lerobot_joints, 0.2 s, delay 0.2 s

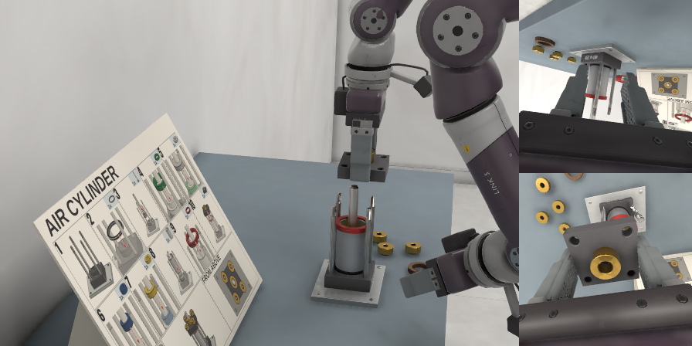R joints -20 39 28 79 0 35 12, 477 -35 191, 0 0 -100, -15 99 0, 69. L joints 3 52 64 95 -32 -80 -20, 350 90 80, 66 -48 -58, 59 81 0, 42. Torso joints 888. Base. Camera 173 1162 633, 34 -87 -35, -93 -37 1
{"right_j1.pos": -20.3, "right_j2.pos": 38.5, "right_j3.pos": 27.7, "right_j4.pos": 78.7, "right_j5.pos": -0.2, "right_j6.pos": 34.9, "right_j7.pos": 11.6, "right_grip.pos": 74, "left_j1.pos": 3.4, "left_j2.pos": 51.6, "left_j3.pos": 64.3, "left_j4.pos": 95.3, "left_j5.pos": -31.9, "left_j6.pos": -80.4, "left_j7.pos": -19.5, "left_grip.pos": 45, "t1.pos": 887.7, "forward.pos": 0.0, "left.pos": 0.0, "turn_left.pos": 0.0}

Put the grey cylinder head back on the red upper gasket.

{"right_j1.pos": -23.2, "right_j2.pos": 41.1, "right_j3.pos": 26.1, "right_j4.pos": 75.4, "right_j5.pos": 0.1, "right_j6.pos": 37.1, "right_j7.pos": 14.4, "right_grip.pos": 63, "left_j1.pos": 3.5, "left_j2.pos": 51.6, "left_j3.pos": 64.3, "left_j4.pos": 95.3, "left_j5.pos": -32.0, "left_j6.pos": -80.4, "left_j7.pos": -19.6, "left_grip.pos": 45, "t1.pos": 887.8, "forward.pos": 0.0, "left.pos": 0.0, "turn_left.pos": 0.0}
